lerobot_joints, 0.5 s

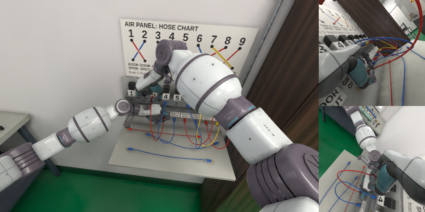R joints 99 11 -73 76 92 -77 -48, 741 171 302, 26 -12 -96, -26 95 -19, 0, tips 25 44 133, 27 71 136, 8 56 78. L joints 52 37 -35 83 98 -36 -59, 843 146 107, 46 -42 -78, -41 68 -61, 0, tips 26 -44 134, 30 -70 136, 9 -56 79. Torso joints 537. Base. Camera 276 -102 708, 70 35 -63, 48 -88 4
{"right_j1.pos": 99.1, "right_j2.pos": 11.2, "right_j3.pos": -73.4, "right_j4.pos": 75.5, "right_j5.pos": 91.8, "right_j6.pos": -77.3, "right_j7.pos": -48.1, "right_grip.pos": 0, "right_thumb_x.pos": 24.5, "right_thumb_y.pos": 43.7, "right_thumb_z.pos": 133.3, "right_index_x.pos": 27.1, "right_index_y.pos": 70.7, "right_index_z.pos": 135.9, "right_middle_x.pos": 8.4, "right_middle_y.pos": 55.5, "right_middle_z.pos": 78.2, "left_j1.pos": 51.6, "left_j2.pos": 36.6, "left_j3.pos": -35.5, "left_j4.pos": 83.1, "left_j5.pos": 97.6, "left_j6.pos": -35.7, "left_j7.pos": -59.2, "left_grip.pos": 0, "left_thumb_x.pos": 25.7, "left_thumb_y.pos": -44.2, "left_thumb_z.pos": 134.0, "left_index_x.pos": 30.2, "left_index_y.pos": -70.3, "left_index_z.pos": 136.0, "left_middle_x.pos": 8.7, "left_middle_y.pos": -55.5, "left_middle_z.pos": 78.7, "t1.pos": 536.8, "forward.pos": 0.0, "left.pos": 0.0, "turn_left.pos": 0.0}

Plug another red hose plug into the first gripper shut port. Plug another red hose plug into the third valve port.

{"right_j1.pos": 99.1, "right_j2.pos": 11.1, "right_j3.pos": -73.4, "right_j4.pos": 75.4, "right_j5.pos": 91.8, "right_j6.pos": -77.3, "right_j7.pos": -48.2, "right_grip.pos": 0, "right_thumb_x.pos": 24.8, "right_thumb_y.pos": 47.4, "right_thumb_z.pos": 131.9, "right_index_x.pos": 28.0, "right_index_y.pos": 65.9, "right_index_z.pos": 133.0, "right_middle_x.pos": 8.4, "right_middle_y.pos": 55.6, "right_middle_z.pos": 78.1, "left_j1.pos": 51.3, "left_j2.pos": 36.8, "left_j3.pos": -35.4, "left_j4.pos": 83.5, "left_j5.pos": 97.3, "left_j6.pos": -35.3, "left_j7.pos": -58.9, "left_grip.pos": 0, "left_thumb_x.pos": 25.7, "left_thumb_y.pos": -43.2, "left_thumb_z.pos": 134.1, "left_index_x.pos": 30.2, "left_index_y.pos": -71.3, "left_index_z.pos": 136.0, "left_middle_x.pos": 8.7, "left_middle_y.pos": -55.6, "left_middle_z.pos": 79.0, "t1.pos": 536.9, "forward.pos": 0.1, "left.pos": 0.0, "turn_left.pos": 0.0}
